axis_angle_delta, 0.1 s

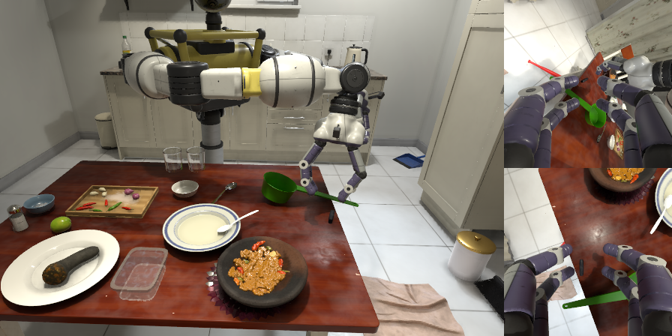R 875 -128 129, 15 -31 -94, -87 -49 2, 66, tips 30 -46 234, 29 46 234, -29 46 235, -29 -46 234. L 770 150 218, 54 -67 -51, -2 -62 79, 40, tips 29 32 234, 29 -33 235, -29 -33 234, -29 33 234. Camera 1334 -826 604, -68 58 -45, 64 77 1

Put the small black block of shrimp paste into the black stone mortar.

right position: 0.7 1.6 -2.1; rotation: 0.33 -0.85 0.41 1.3; gripper: 6.6; thumb: 0.0 0.0 0.0; index: 0.0 0.0 0.0; middle: 0.0 0.0 0.0; ring: 0.0 0.0 0.0
left position: 0.0 0.0 0.0; rotation: -0.77 -0.57 -0.30 0.1; thumb: 0.0 0.0 0.0; index: 0.0 0.0 0.0; middle: 0.0 0.0 0.0; ring: 0.0 0.0 0.0
